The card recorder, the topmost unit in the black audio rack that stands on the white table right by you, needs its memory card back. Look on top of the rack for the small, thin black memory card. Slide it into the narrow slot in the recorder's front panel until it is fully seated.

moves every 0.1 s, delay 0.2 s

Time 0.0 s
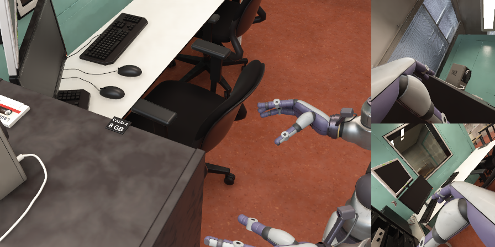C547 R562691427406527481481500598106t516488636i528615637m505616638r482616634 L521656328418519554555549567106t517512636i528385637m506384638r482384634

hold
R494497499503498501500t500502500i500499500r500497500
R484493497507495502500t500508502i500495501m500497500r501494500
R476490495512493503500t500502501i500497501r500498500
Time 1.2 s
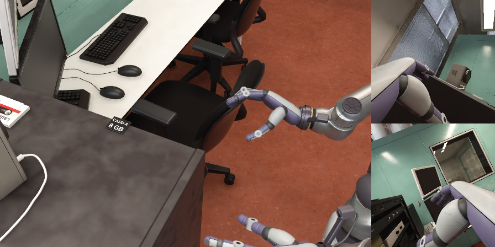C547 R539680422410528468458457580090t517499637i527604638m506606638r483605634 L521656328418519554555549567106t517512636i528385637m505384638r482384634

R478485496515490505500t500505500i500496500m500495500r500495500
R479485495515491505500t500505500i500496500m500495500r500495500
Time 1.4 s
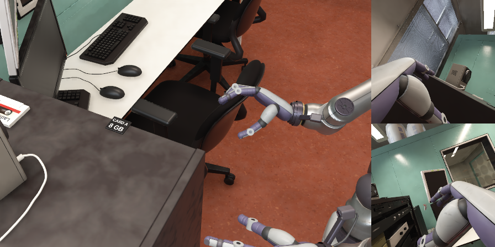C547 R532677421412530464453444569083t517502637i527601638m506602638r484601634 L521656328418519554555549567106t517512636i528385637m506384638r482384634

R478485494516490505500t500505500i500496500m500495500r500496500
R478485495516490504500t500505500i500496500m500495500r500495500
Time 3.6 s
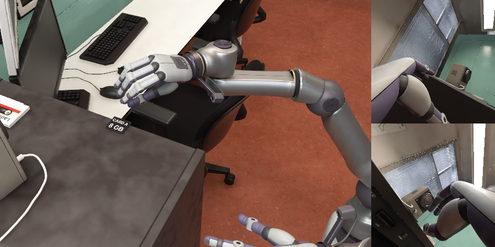C547 R474641399416542467476415452027t517529637i524572638m505572638r486573634 L521656328418519554555549567106t517512636i528385637m505384638r482384634

R498503495i500502501m500501501
R494510488i500503501
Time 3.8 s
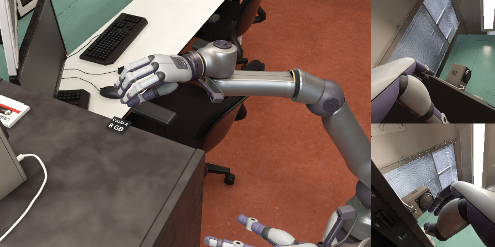C547 R474641399416542467477415453022t517532636i524569637m506571637r486573634 L521656328418519554555549567106t517512636i528385637m506384638r482384634

R493513484
R494512487
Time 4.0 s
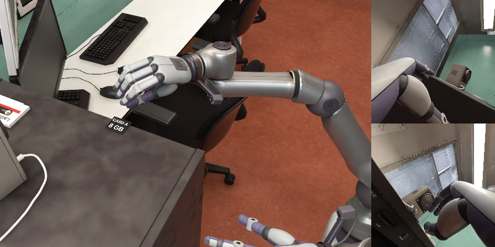C547 R473642398416542467476415452025t517531637i524572638m506572638r486573634 L521656328418519554555549567106t517512636i528385637m505384638r482384634

R496512491
R497512494500499500500
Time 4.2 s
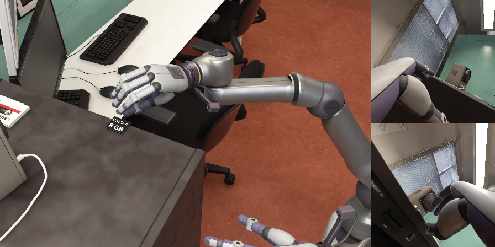C547 R472645394416542467477415453026t517530637i524572638m506573638r486573634 L521656328418519554555549567106t517512636i528385637m506384638r482384634

R498508496
R498507498
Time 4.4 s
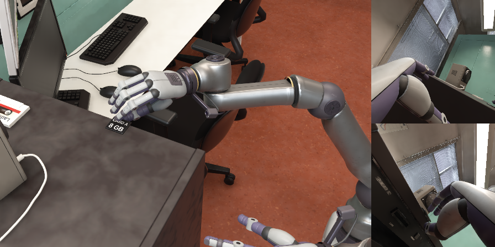C547 R471648393416542466477415453026t517530637i524572638m505573638r486573634 L521656328418519554555549567106t517512636i528385637m506384638r482384634

R500504499
R502502503
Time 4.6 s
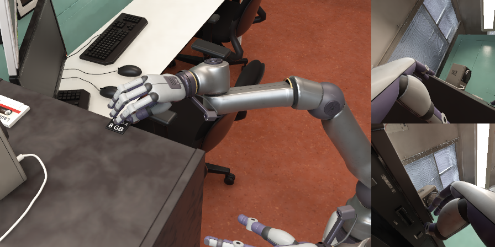C547 R470649392416542466477415452026t517530637i524572638m505573638r486573634 L521656328418519554555549567106t517512636i528385637m506384638r482384634

R502501504
R502500505t500501500i500499500m500499500r500499500
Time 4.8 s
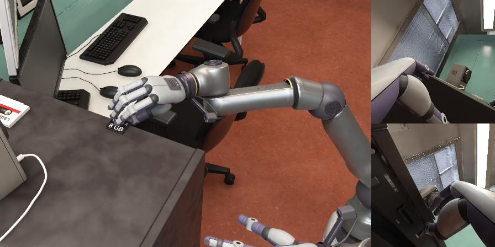C547 R470650392416542466477415452026t517530637i524573638m505573638r486573634 L521656328418519554555549567106t517512636i528385637m506384638r482384634

R502500504498499500500t500503499i500498499r500495500
R500500502496497500500t501511498i499493499m500496499
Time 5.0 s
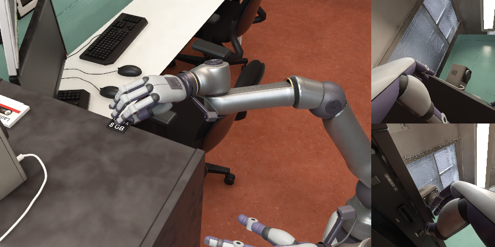C547 R471650393416542466477415452027t517530637i525574638m506573638r486573634 L521656328418519554555549567106t517512636i528385637m506384638r482384634

R499499500494496500500t501516496i499490498m500495498
R498499499494495500500t502522493i499487496m500493497
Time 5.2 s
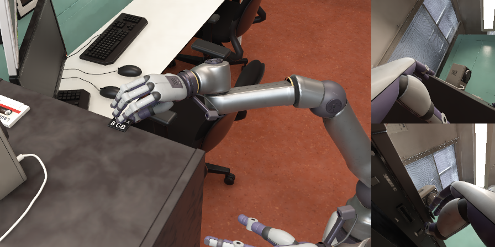C547 R471650394416541464478414454024t517532636i524573638m506572638r487570634 L521656328418519554555549567106t517512636i528385637m506384638r482384634

R498499499494495500500t501512496i499491497m500496498r500499500
R498500499494495500500t501509496i499492497m500497499
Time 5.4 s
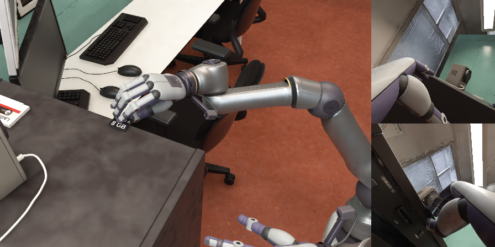C547 R471649393417539459479412457009t518543634i524569637m505568637r487568634 L521656328418519554555549567106t517512636i528385637m505384638r482384634

R499499499494495501500t501508497i499490497
R498499499494495501500t501510496i499488496m500496499r500498500
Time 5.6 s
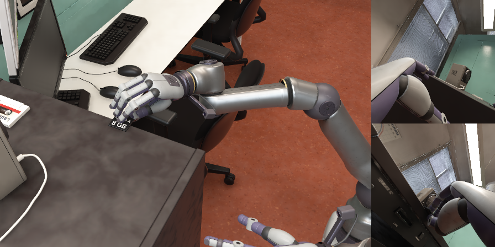C547 R471649393419537455481410461002t518547632i524567637m506565635r487568634 L521656328418519554555549567106t517512636i528385637m506384638r482384634

R499500499495497500500t501509497i499488496m500495499r500497500
Rr500497500
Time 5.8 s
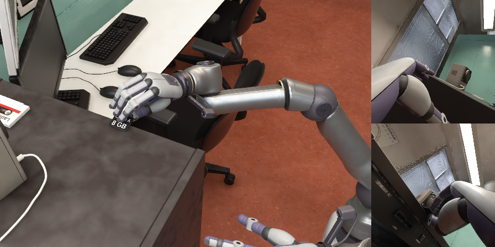C547 R471648393421534450483408464001t518549632i524566636m506565636r487567634 L521656328418519554555549567106t517512636i528385637m505384638r482384634

Rt502510496i499488496r500497500
Rt502511495m500495498
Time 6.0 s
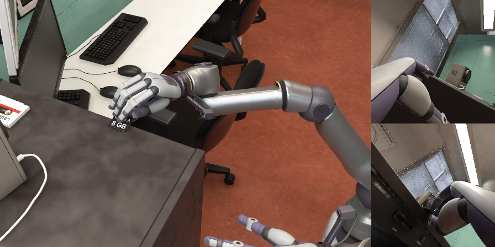C547 R471648392421533447484407467000t517549632i524565636m505564636r487565634 L521656328418519554555549567106t517512636i528385637m505384638r482384634

Rt502511496
Ri499488496r500499500
Rt502512496m500494498
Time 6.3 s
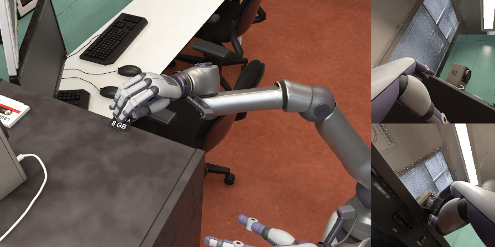C547 R471648392421533447484407467000t517549632i524565637m505564636r487563634 L521656328418519554555549567106t517512636i528385637m506384638r482384634

Rr500499500
Ri499487496m500493498r500499500
Rt502513494r500499500
Ri499486495r500499500
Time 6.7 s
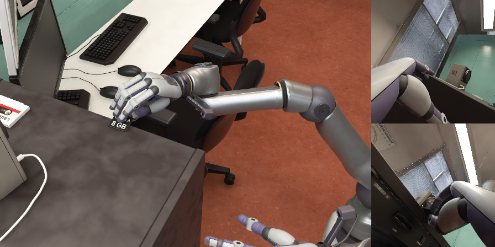C547 R471648393421533447484407467000t517549633i524565637m506564636r487562634 L521656328418519554555549567106t517512636i528385637m506384638r482384634

R500501500496499502500
R500501500490499505500m500492497r500499500
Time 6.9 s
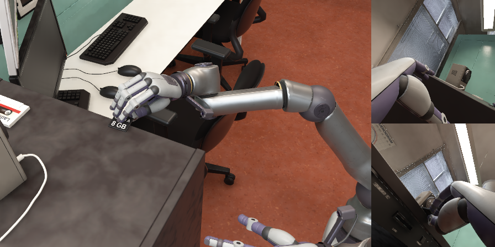C547 R471648393421533447484407467000t517548633i524565637m506563637r487561634 L521656328418519554555549567106t517512636i528385637m505384638r482384634

R501502501486500506500
R502501501485500507500
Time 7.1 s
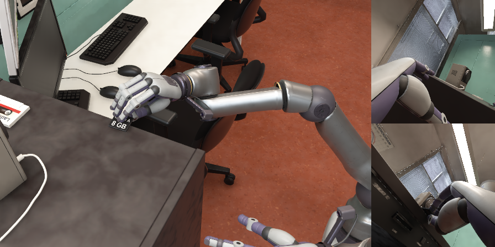C547 R471648393421528445486405471000t517549633i524565637m506563637r487561634 L521656328418519554555549567106t517512636i528385637m506384638r482384634

R502500502485500507500
R502500504485500507500
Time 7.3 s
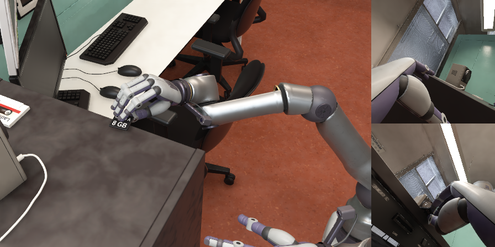C547 R471648393420518443491402482000t517549633i524564637m506563637r487560634 L521656328418519554555549567106t517512636i528385637m505384638r482384634

R506501507488501506500
R510503510495501504500t502512496i499486495m500492496r500499500
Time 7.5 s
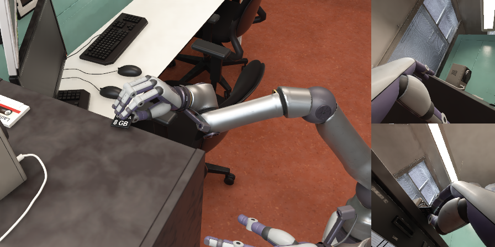C547 R472648394419507441497400493000t517549632i524564637m506563637r487560634 L521656328418519554555549567106t517512636i528385637m506384638r482384634

R513505509498501503500
R513511507499501502500
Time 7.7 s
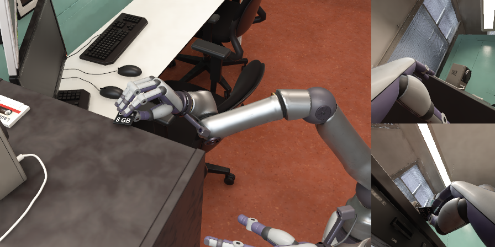C547 R473648395419499442501400501000t517550632i524564637m505563637r487560634 L521656328418519554555549567106t517512636i528385637m506384638r482384634

R512514503499501502500t502513495m500490495r500499500
R511516500499501503500
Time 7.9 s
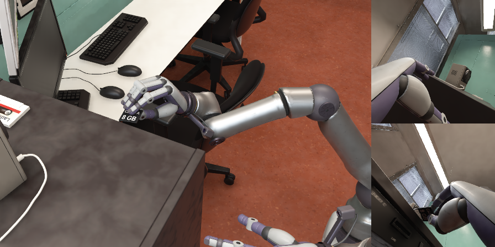C547 R476649397418496443503400502000t517549633i524564638m506563637r487560634 L521656328418519554555549567106t517512636i528385637m506384638r482384634

R509517496499501503500
R507516496499501503500
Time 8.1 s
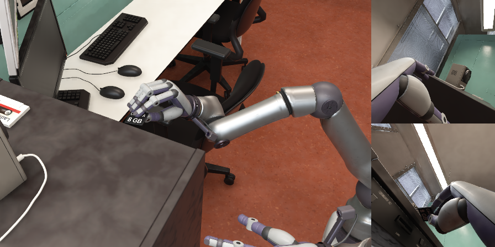C547 R479652398418494444505400503000t517550633i524564638m505563637r488559634 L521656328418519554555549567106t517512636i528385637m505384638r482384634

R505514495499501503500
R504512495499501502500
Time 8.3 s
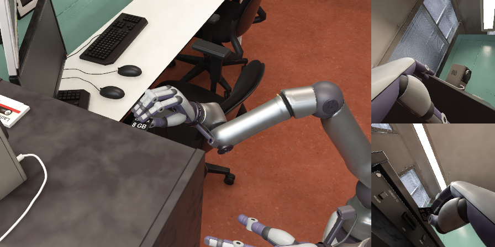C547 R481656397417492445507400504000t517550633i524564638m506562637r488559634 L521656328418519554555549567106t517512636i528385637m506384638r482384634

R502509495499501502500
R501506496499501503500
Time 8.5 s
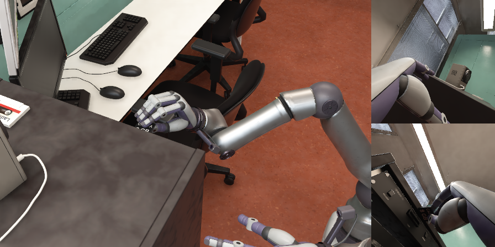C547 R482659396417489446510401504000t517550633i524564638m506562637r488559634 L521656328418519554555549567106t517512636i528385637m505384638r482384634

R500503497
R500501499500500501500
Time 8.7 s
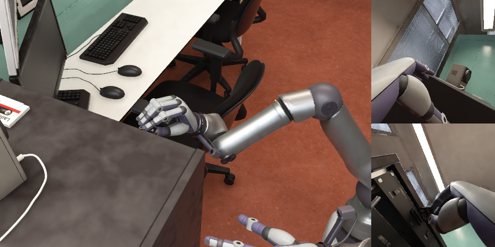C547 R482661395416488447512401505000t517550633i524564638m506562637r488559634 L521656328418519554555549567106t517512636i528385637m505384638r482384634

hold
hold
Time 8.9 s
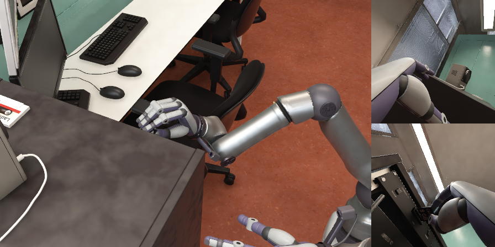C547 R482661395416486447513401505000t517550633i524564638m505562637r488559634 L521656328418519554555549567106t517512636i528385637m506384638r482384634

hold
R499500500501501502500
R498501500502503505500
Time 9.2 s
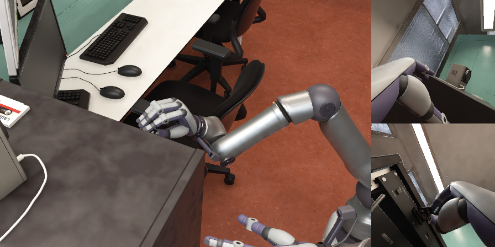C547 R482661395416486447513401505000t517550633i524564638m505562637r488559634 L521656328418519554555549567106t517512636i528385637m506384638r482384634

R497501500502503506500
R498501500502502506500
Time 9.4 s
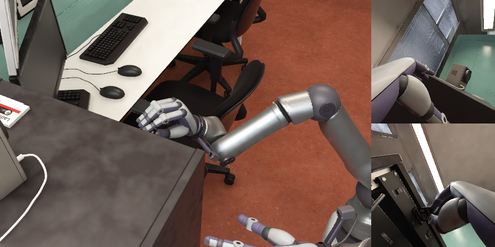C547 R482661395416485447514401505000t517550633i524564638m506562637r488559634 L521656328418519554555549567106t517512636i528385637m505384638r482384634

R499500499t503512495m500489494
R499500498500501501500
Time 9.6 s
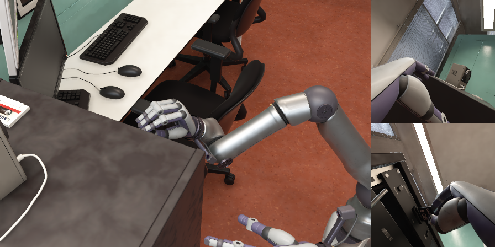C547 R481661395416482449519402503000t517550633i524564638m506562637r488559634 L521656328418519554555549567106t517512636i528385637m505384638r482384634

hold
hold
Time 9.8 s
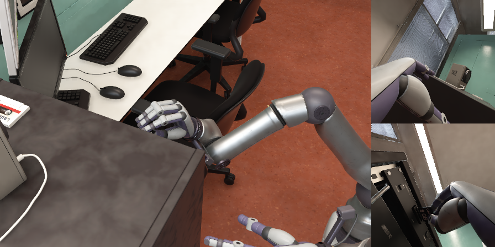C547 R481661395416480450522402501000t517549633i524564638m506562637r488559634 L521656328418519554555549567106t517512636i528385637m505384638r482384634

hold
R499500499501500500500
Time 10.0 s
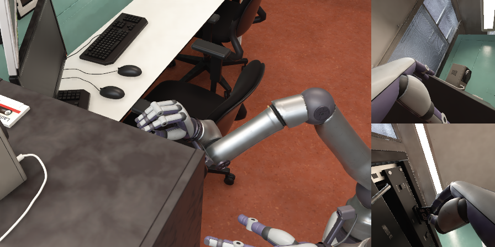C547 R481661394415480450522402501000t518549633i524564638m505562637r488559634 L521656328418519554555549567106t517512636i528385637m506384638r482384634

R499500498502499500500
R499500498
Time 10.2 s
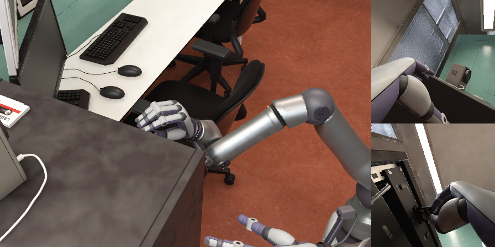C547 R481661394415480450522402501000t518549633i524564638m505562637r488559634 L521656328418519554555549567106t517512636i528385637m506384638r482384634

R499499499
R499500498
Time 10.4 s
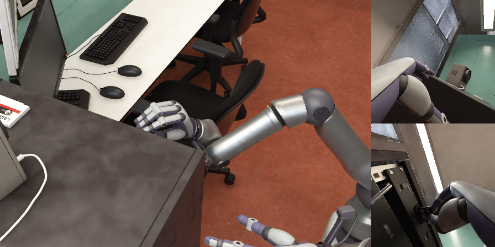C547 R481661394416481449522402500000t518549633i524564638m506562637r488559634 L521656328418519554555549567106t517512636i528385637m505384638r482384634

R499500498
R499500497
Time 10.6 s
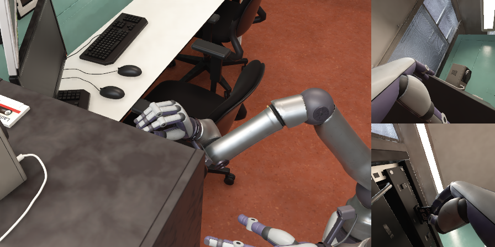C547 R480661394416481449522402500000t518549633i524564638m505562637r488559634 L521656328418519554555549567106t517512636i528385637m505384638r482384634

R499500496
R498500495
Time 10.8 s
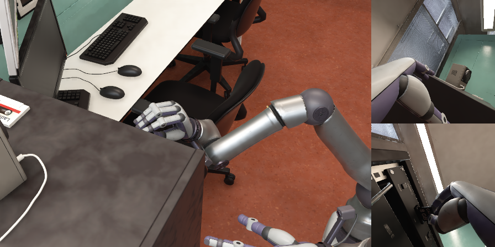C547 R480661393416481449522402500000t518549633i524564638m505562637r488559634 L521656328418519554555549567106t517512636i528385637m505384638r482384634

R498500494
R498501493500500499500
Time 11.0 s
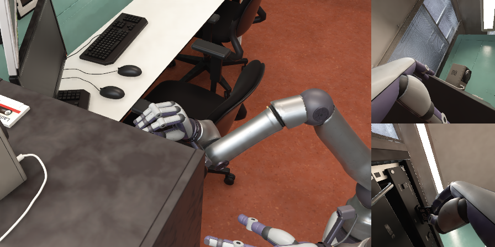C547 R480661393416481450522402500000t518549633i524564638m505562637r488559634 L521656328418519554555549567106t517512636i528385637m506384638r482384634

R497501493
R498500495500500500500t503511496m500488493
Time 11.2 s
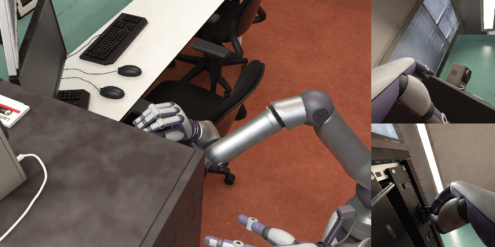C547 R480661392416481450522402500000t517549633i524564638m505562637r488559634 L521656328418519554555549567106t517512636i528385637m505384638r482384634

hold
hold
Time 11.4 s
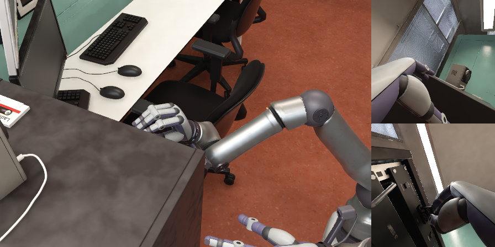C547 R480661392416481450522402500000t517549633i524564638m506562637r488559634 L521656328418519554555549567106t517512636i528385637m505384638r482384634

R499501497
R499501498500500500500
R499500499
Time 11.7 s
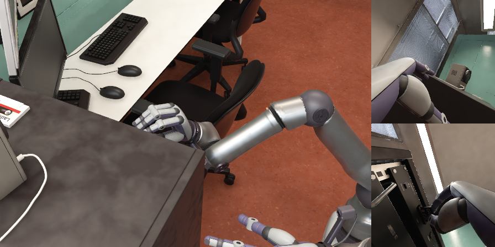C547 R480661392416481450522402500000t517549634i524563638m506562637r488559634 L521656328418519554555549567106t517512636i528385637m505384638r482384634

R500500500t502509497i499490496m500491495
Rt501503499i500497499m500497499
